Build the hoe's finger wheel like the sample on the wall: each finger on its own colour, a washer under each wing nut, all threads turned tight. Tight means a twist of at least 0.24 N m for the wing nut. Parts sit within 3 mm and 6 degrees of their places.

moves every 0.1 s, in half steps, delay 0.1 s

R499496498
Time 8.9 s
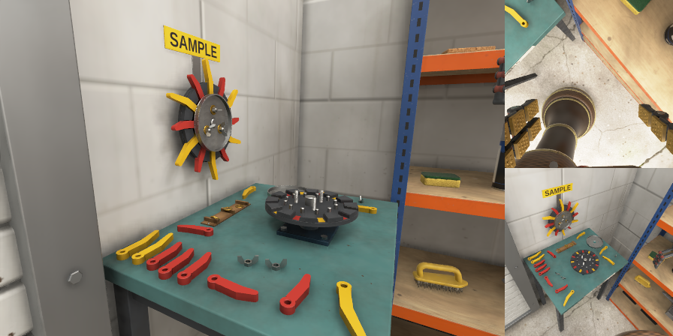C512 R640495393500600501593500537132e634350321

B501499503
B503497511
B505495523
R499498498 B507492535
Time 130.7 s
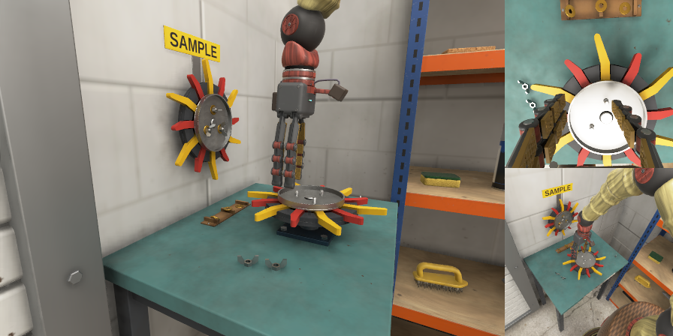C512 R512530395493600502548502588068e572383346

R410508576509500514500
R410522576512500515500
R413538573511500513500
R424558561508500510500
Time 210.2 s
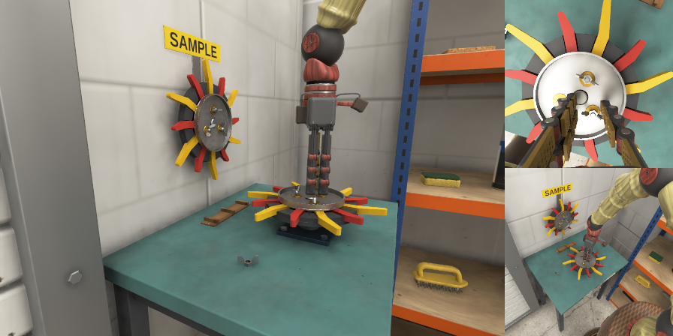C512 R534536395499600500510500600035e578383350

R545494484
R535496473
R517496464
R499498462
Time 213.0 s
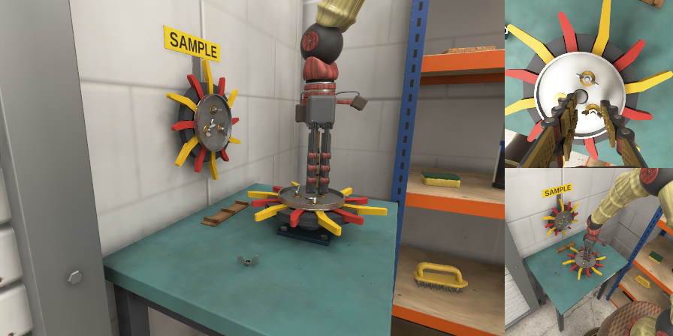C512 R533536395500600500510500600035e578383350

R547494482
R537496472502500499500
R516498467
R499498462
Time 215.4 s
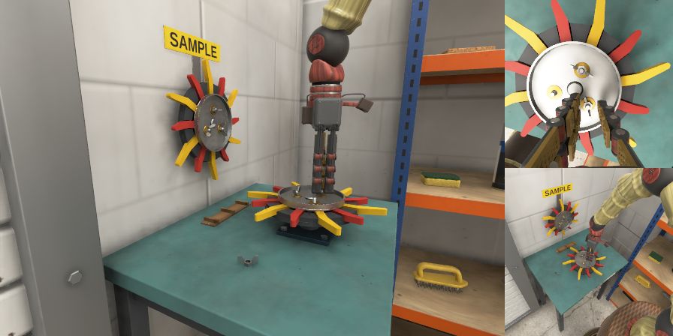C512 R537536396500600501510499600026e579383350

hold
hold
R500498500501490502500
R502500499501480502500
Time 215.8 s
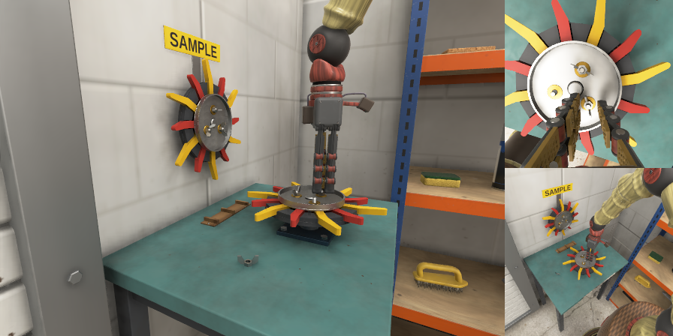C512 R537536396500600501509499600026e579383350

R501506497500474500500
R501508497500474500500
R500506500500484500500
R502502499500494500474
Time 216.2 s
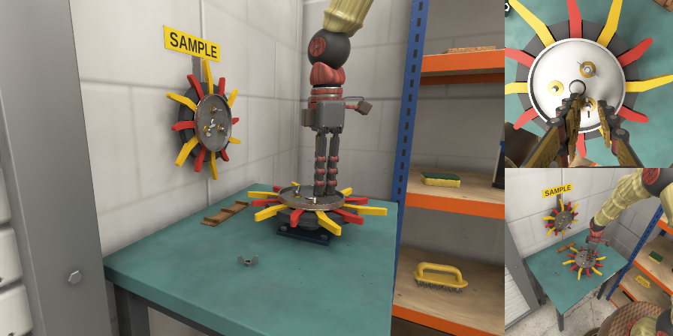C512 R537538396500600500490499600026e579384351

hold
hold
hold
hold
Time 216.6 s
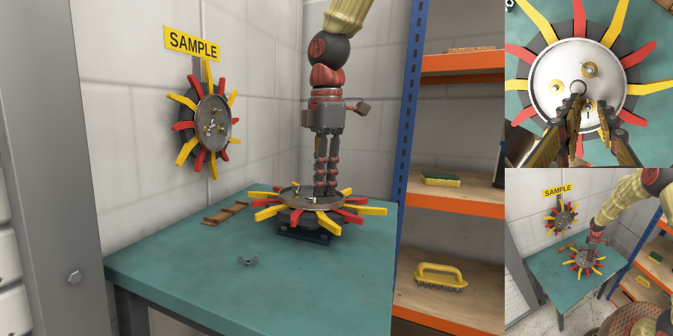C512 R537538396499600500490500599019e579384351

hold
hold
hold
R502498499502504499500
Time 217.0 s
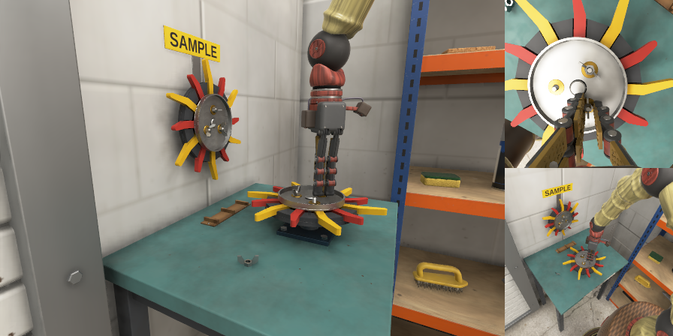C512 R537538396500600500490500599012e579384351

R502498499502514499500
R502498499500528500500
R502498499500546500500
R502498499500564500500
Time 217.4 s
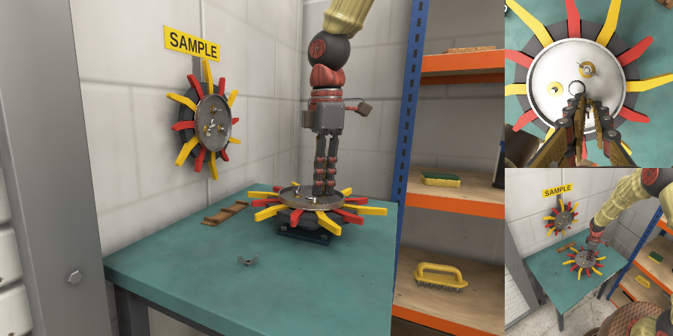C512 R537538396500600500504500600011e579384351

R502498499502578499500
R502498499502586499500
R502498499500590500500
R502498499501592502500
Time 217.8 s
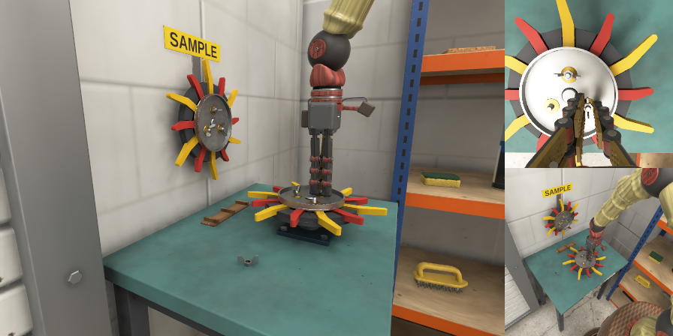C512 R537538396500600501558499581011e579384351

R502498499501592502500
R502498499500588500500
R500498500500574500500
R500498500500562500500
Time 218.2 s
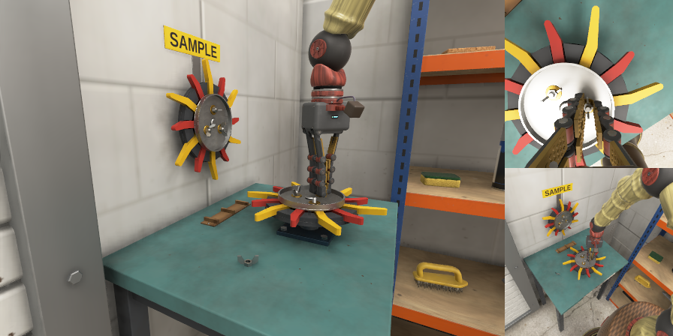C512 R537538396500600500597500524011e579384351

R500498500503556501500
R502498499503554501500
R502498499501554502500
R502498499500554500500
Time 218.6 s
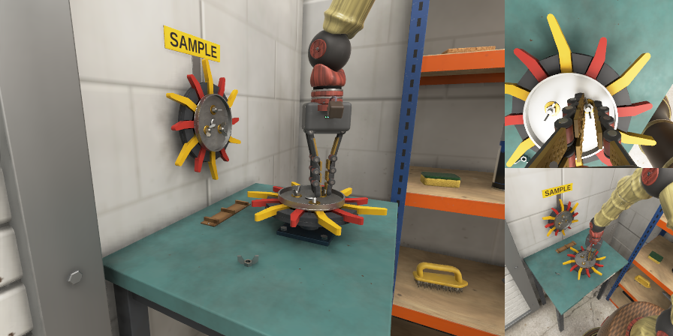C512 R537538396500600501599500489012e579384351

R502498499500554500500
R502498499502552499500
R502498499503534501500
hold
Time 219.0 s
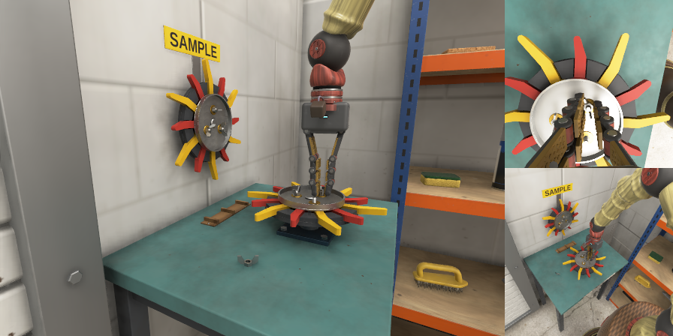C512 R537538396500600500589500454012e579384351

R502498499503506501500
Re488502508
hold
hold
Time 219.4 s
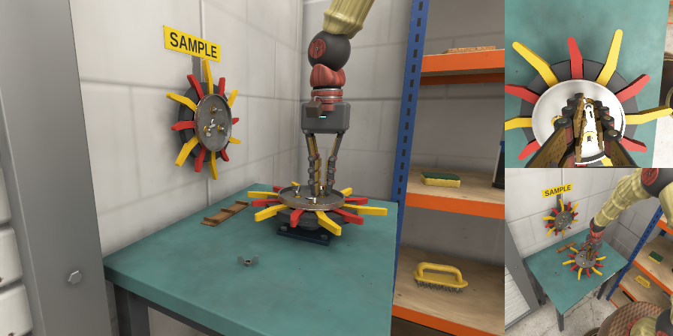C512 R537538396500600500588500453012e578384351

R502496499500500500500
hold
hold
hold
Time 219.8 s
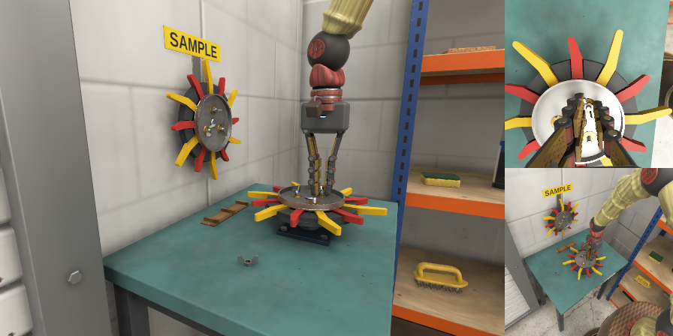C512 R537538396500600499589500454012e578384351

R501496497503502501511
hold
hold
hold
hold
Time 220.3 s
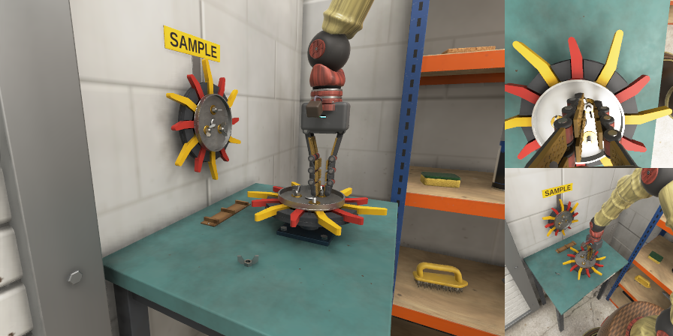C512 R537538396500600500589500454015e578384351

hold
hold
R502492499500502500500
R502480499
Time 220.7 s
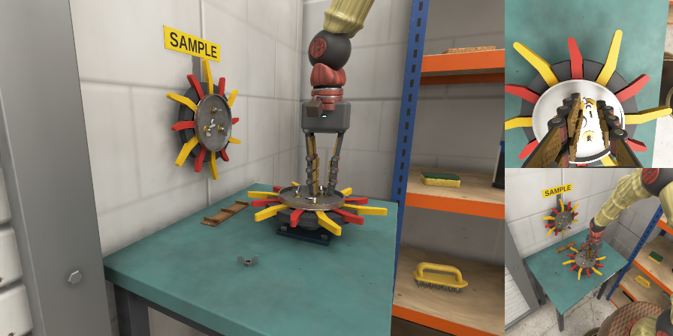C512 R537538396499600500588501453023e579384351

R495466493502496499500
R487456486502486499500
R467464465500464500500
R447482444500440500500
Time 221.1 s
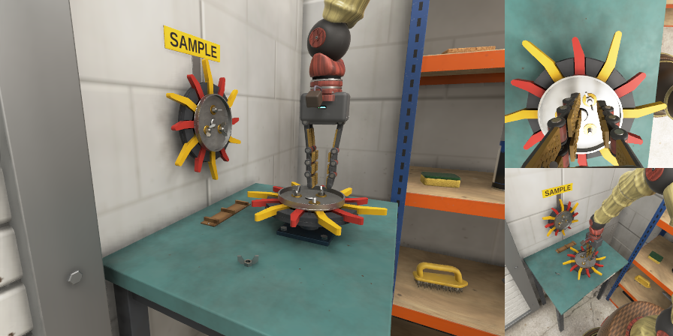C512 R533531393499600501593501464024e579379346

R429496430500420500500
R417498421500408500500
R414500418500404500500
R414502418498402501500
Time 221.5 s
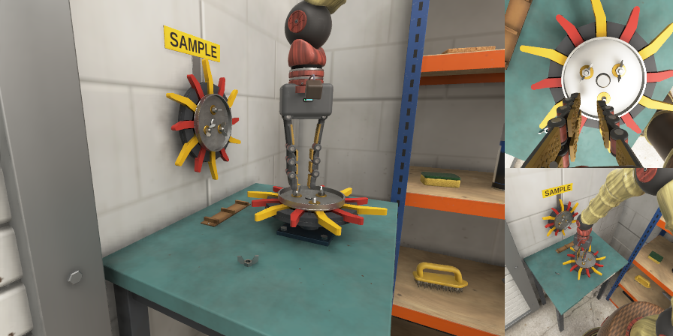C512 R516531377500600502596500527023e570380338

R417516419498402501500
R421534424498402501500
R437554440498404501500
R456570458498404501500
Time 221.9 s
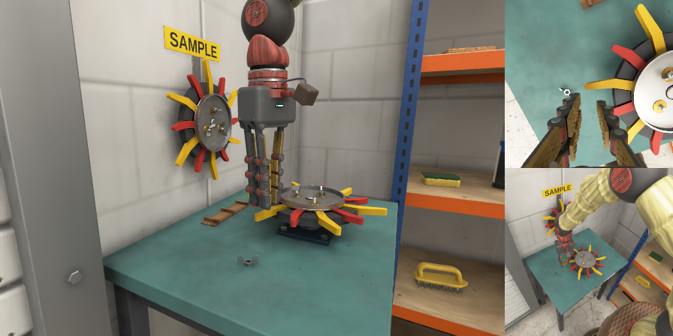C512 R501536362500600501561499579024e558387332

R477570476499414503500
R495562491499426503500
R503540501499450503500
R505520502499472503500
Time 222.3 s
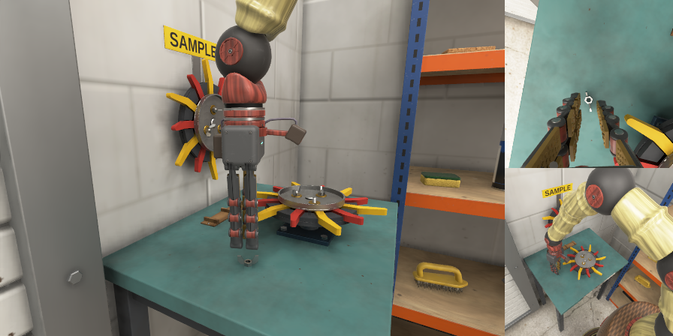C512 R496551358500600501503499600023e551396332

R503504501
R503500501500498500500
R503498501500500500500
hold
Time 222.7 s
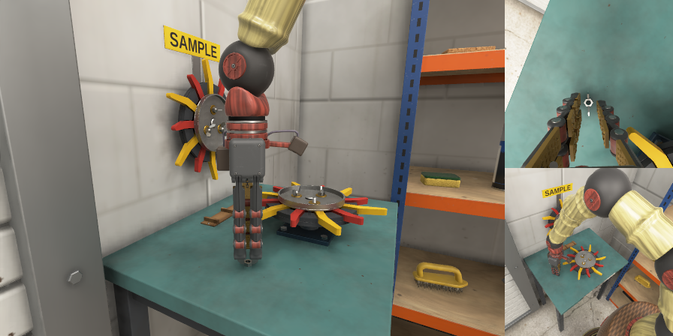C512 R496552358500600501498499600023e551397333

hold
R502500499
R502504499
R503514501
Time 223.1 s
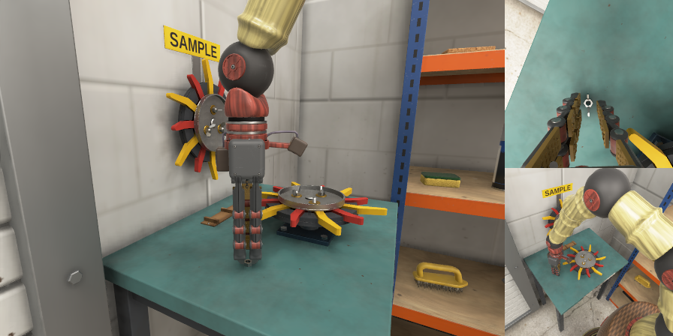C512 R496553358500600501498499600023e551398333

R503522501
R503520501
R502512499500502500477
hold
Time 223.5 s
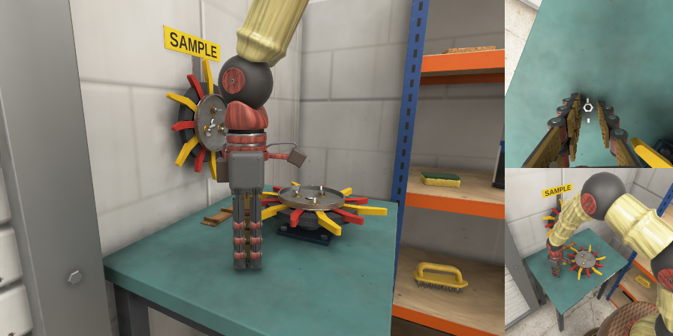C512 R496557358500600500499499600023e549401334

hold
R503498501
hold
hold
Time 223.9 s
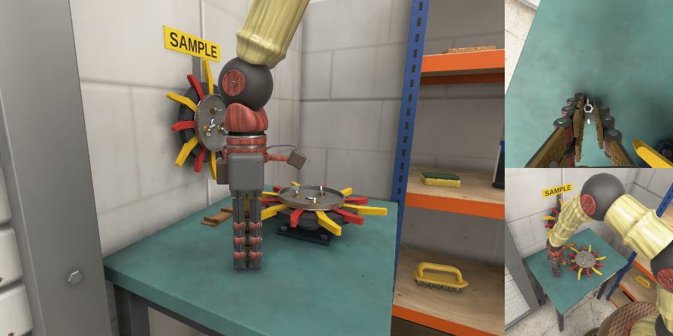C512 R496558358500600501499499600012e549401334

hold
hold
hold
R503488501
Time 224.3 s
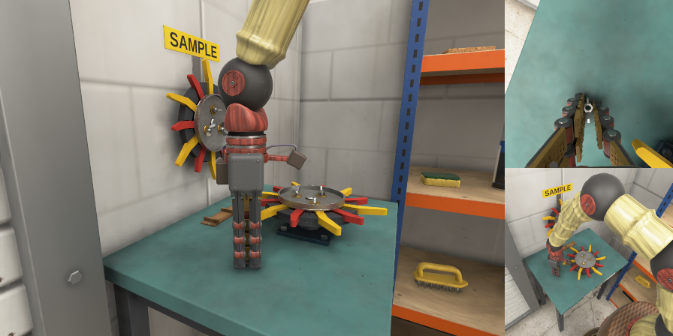C512 R496558358500600501499499600011e549401334

R503478501
R503454501501498502500
R508432504500494500500
R522416516500478500500
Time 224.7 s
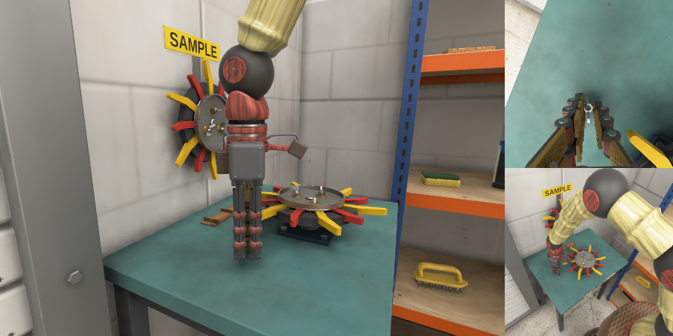C512 R497549358499600501497499600011e553395332

R540414530499460498500
R563420548499438498500
R581430563499418498500
R593454571499406498500
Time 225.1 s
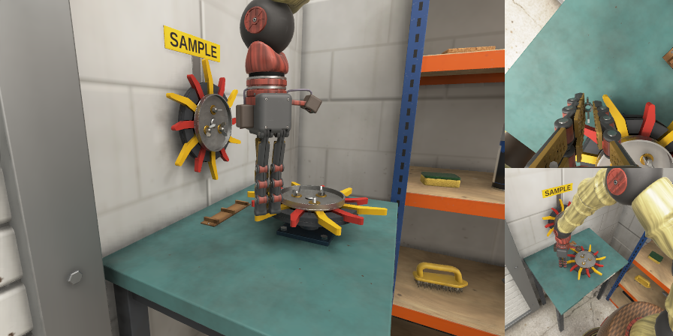C512 R509533367499600501455499589011e566382334

R593478573499404498500
R586500563499412498500
R572512553502426499500
R550518535502448499500
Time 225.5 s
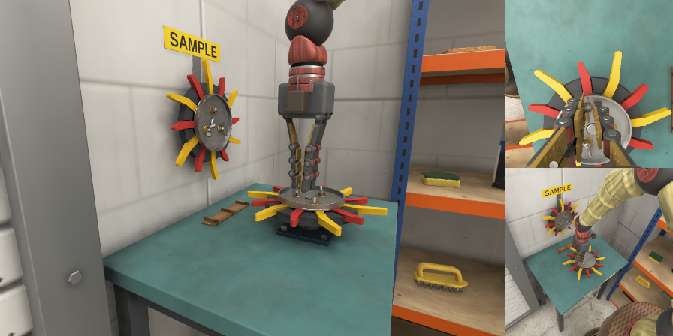C512 R526531381499600500411499546011e576379341

R530518519502472499500
R513510506502488499500
hold
hold
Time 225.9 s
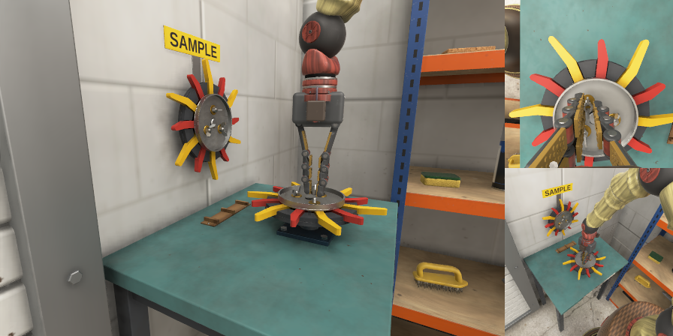C512 R530534384499600501406499533011e576380343

hold
hold
R502500499
R502504499
R502508499
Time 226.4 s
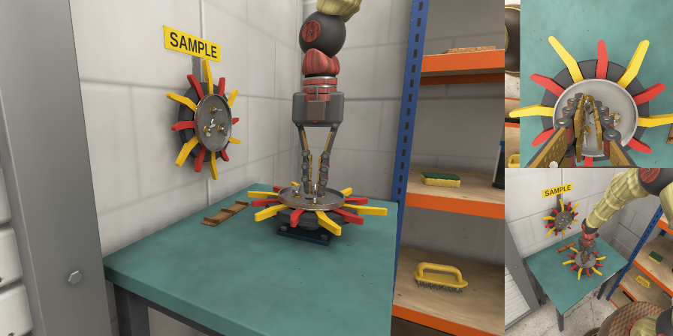C512 R530535384499600501406499533011e576381343

R502506499
R502504499
R502504499
R502506499500514500500
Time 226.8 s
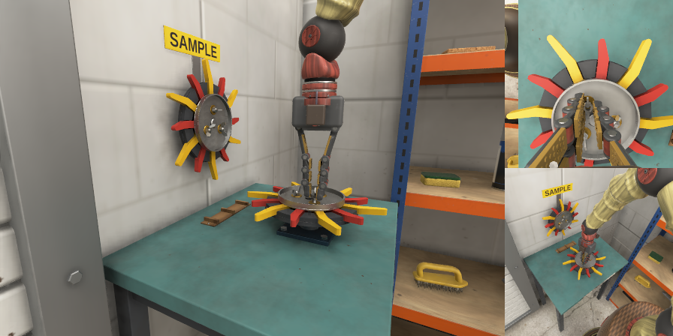C512 R530536384499600501406499533011e575381344

R502508499500530500500
R502506499500556500500
R504498501502582499500
R502498499502596499500
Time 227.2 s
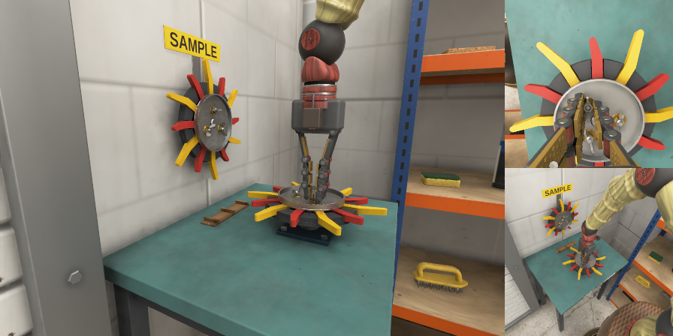C512 R530537384499600501426499567011e575382344

R502498499500598500500
R502498499500598500500
R502498499500600500500
R502498499500600500500
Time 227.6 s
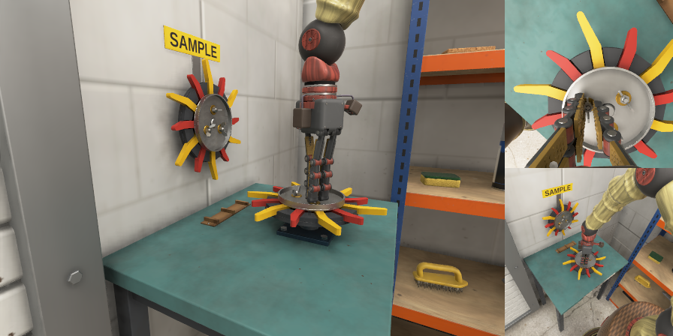C512 R530537384500600501489499599011e575382344

R502498499500596500500
R502498499500578500500
R502498499501556502500
R502498499501530502500
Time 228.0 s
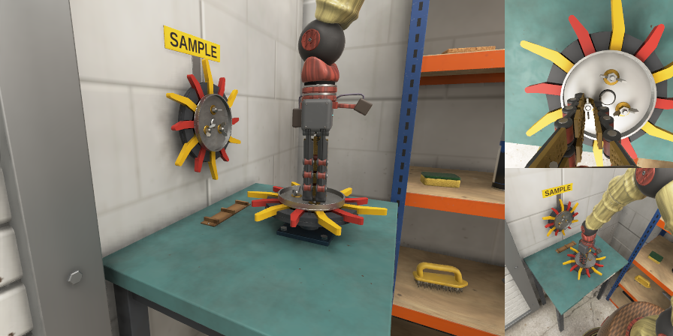C512 R530537384500600501545500589011e575382344

hold
R502498499500502500500
hold
hold
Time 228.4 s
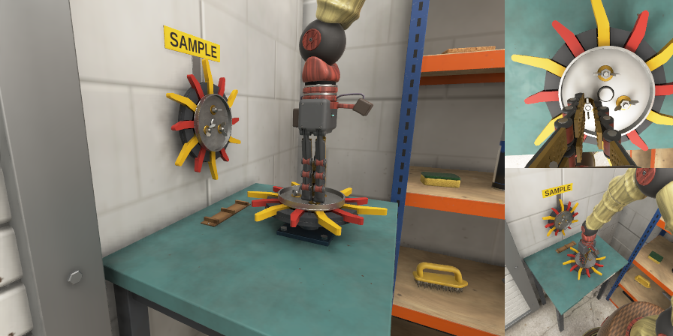C512 R530537384500600501549500587011e575382344

R502498499500500500512
hold
hold
hold
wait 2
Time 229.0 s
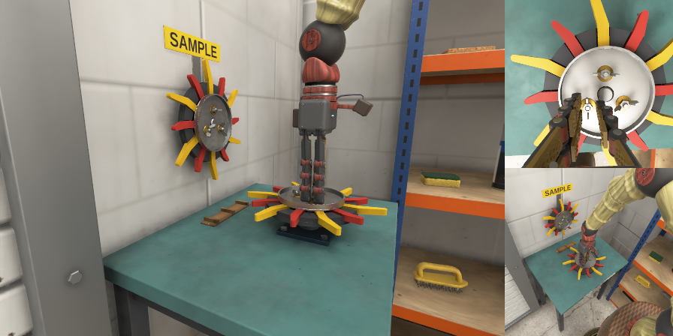C512 R530538384500600501549500587024e575382344

R501496497500500500511
R501492497
R499486498
R503488490
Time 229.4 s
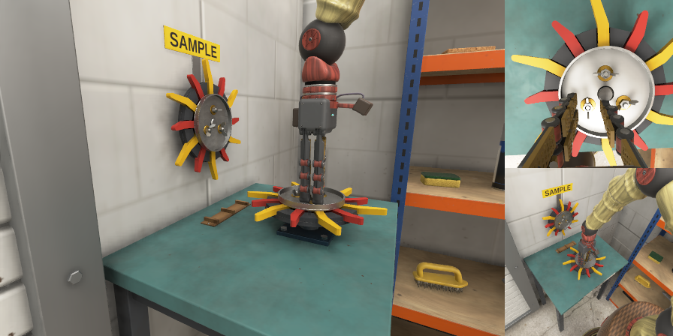C512 R530537384500600501549500587035e575382344

R509492482
R514496474
R514496468
R505498465
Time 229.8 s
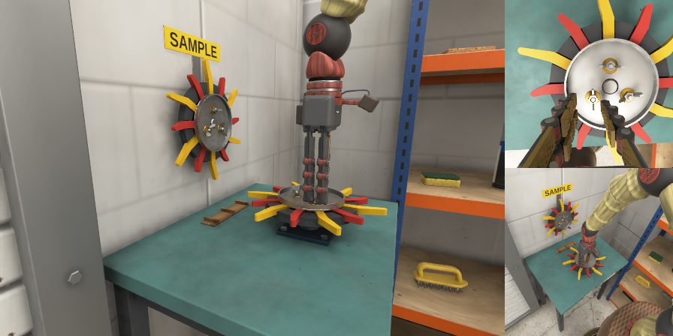C512 R532536378500600501549500587035e576380341

R490496465
R476498474
R468498486
R477486495
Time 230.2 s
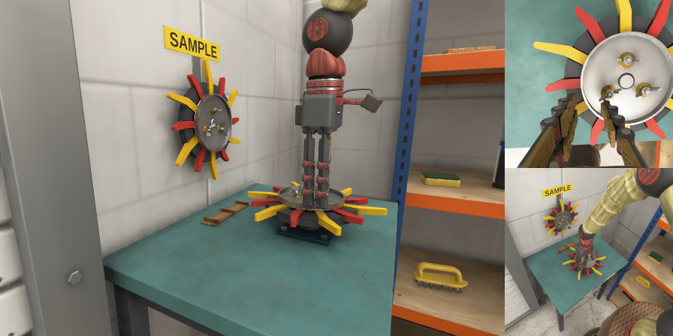C512 R528536374500600501549499587035e574380339

R496474501
R500474532
R498488562
R495508559
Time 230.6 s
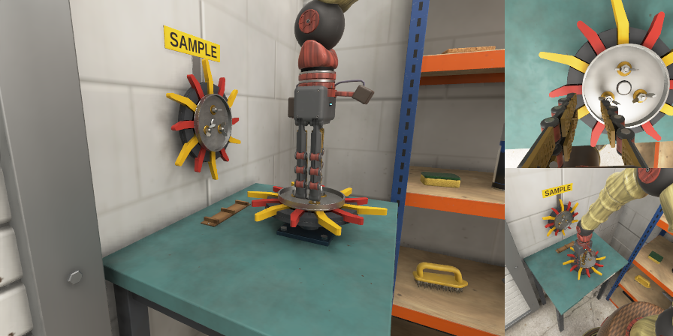C512 R527532380500600501549500587035e575379341

R499522532
R516518499
R537504479
R539494467
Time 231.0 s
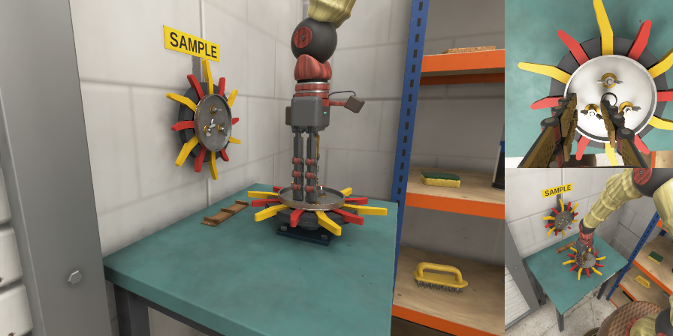C512 R530536382499600501549500587035e575381343

R529496462
R506498462
R487498464
R474498475
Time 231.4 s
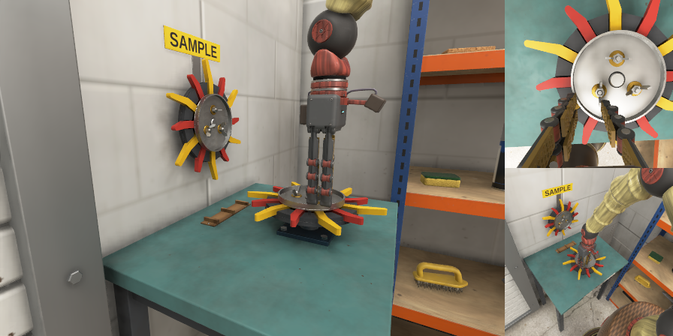C512 R531536375500600501549499587035e576379339

R468498486
R477486495
R496474501
R500474532
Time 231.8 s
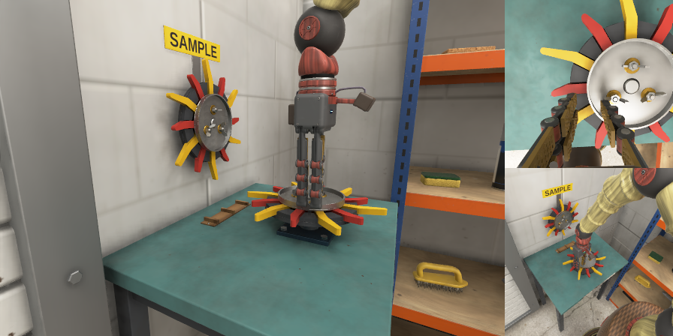C512 R527534374500600501549499587035e575379338

R498488562
R495508559
R499522532
R516518499
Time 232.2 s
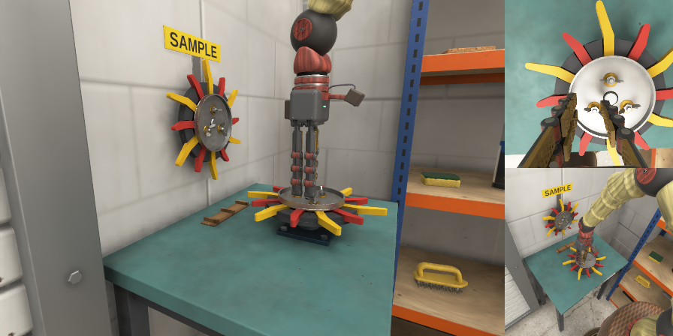C512 R526536385500600500549500587035e574382344

R537504479
R539494467
R529496462
R506498462
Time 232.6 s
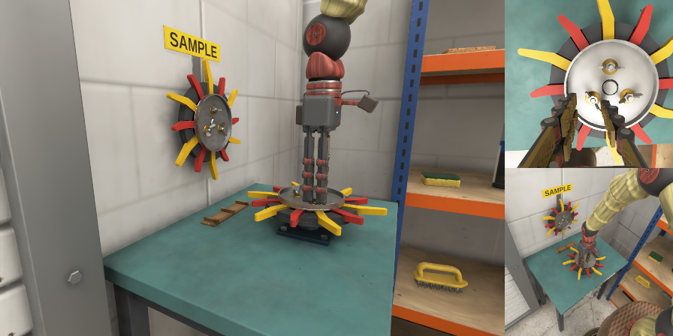C512 R533536378499600501549500587035e577380341

R487498464
R474498473
R466496487
R478486497
